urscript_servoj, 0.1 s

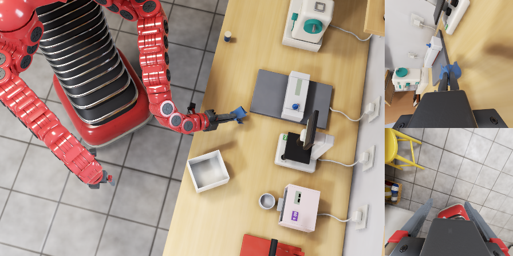R joints 59 32 -37 1 6 -32 47, 648 -203 41, 0 0 -100, -52 -85 0, 80. L joints 36 35 -33 -11 -47 -27 57, 685 370 64, 19 88 -44, 28 -48 -83, 4. Torso joints 565. Camera 1081 -95 1657, -26 18 -95, 52 86 2
servoj([1.0326, 0.5625, -0.6409, 0.0238, 0.1113, -0.5657, 0.8117]) # right
rq_move(0) # right
servoj([0.6289, 0.6157, -0.5831, -0.1863, -0.8175, -0.4690, 0.9959]) # left
rq_move(241) # left
set_torso([0.565])

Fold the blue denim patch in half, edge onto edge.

servoj([1.0335, 0.5625, -0.6411, 0.0236, 0.1112, -0.5655, 0.8116]) # right
servoj([0.5714, 0.5809, -0.5699, -0.1706, -0.8892, -0.4982, 1.0244]) # left
rq_move(238) # left
